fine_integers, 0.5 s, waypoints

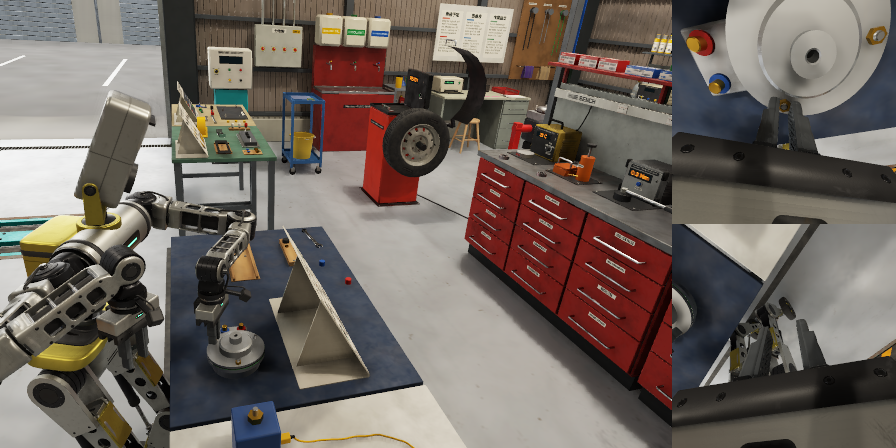R 263 -332 231, 0 0 -100, -35 -94 0, 29. L 335 -51 71, 0 1 -100, -9 -100 -1, 12. Base. Camera 657 -1073 886, -2 91 -41, 100 5 6
26316,-33237,23130,30919,-5507,-3,2947,33519,-5131,7087,-31330,1417,18,1236,0,0,0

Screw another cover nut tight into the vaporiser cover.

26325,-33250,23121,30920,-5507,-5,2947,33482,-5206,6980,-29384,11114,36,2736,-6,-1,-1
